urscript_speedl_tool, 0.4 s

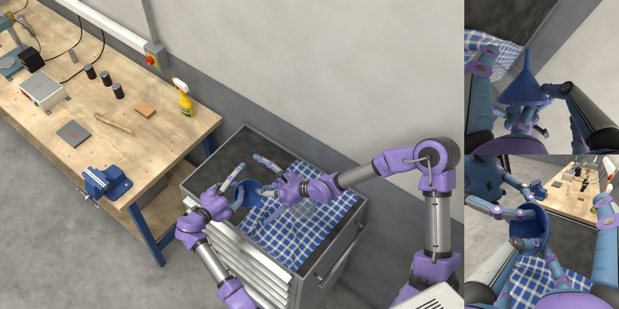R 1 1432 873, -83 46 31, 54 56 63, 0, tips 0 -10 178, 128 0 170, 0 7 177, -128 0 171. L -86 1400 871, 61 25 76, -76 -8 64, 1, tips 0 10 178, 115 0 177, 1 -11 179, -116 0 176. Camera 1640, -6 81 59, 100 7 0

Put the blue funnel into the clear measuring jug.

speedl(in_tool([0.000, 0.000, 0.000, 0.00, 0.00, 0.00]), a=5) # right
rq_move(255) # right
set_thumb([0.000, 0.000, 0.000]) # right
set_index([-0.021, 0.000, 0.012]) # right
set_middle([0.000, 0.000, 0.000]) # right
set_ring([0.017, 0.000, 0.009]) # right
speedl(in_tool([0.000, 0.000, 0.000, 0.00, 0.00, 0.00]), a=5) # left
rq_move(210) # left
set_thumb([0.000, 0.039, 0.000]) # left
set_index([0.062, 0.000, -0.035]) # left
set_middle([-0.002, -0.038, 0.001]) # left
set_ring([-0.059, 0.000, -0.033]) # left
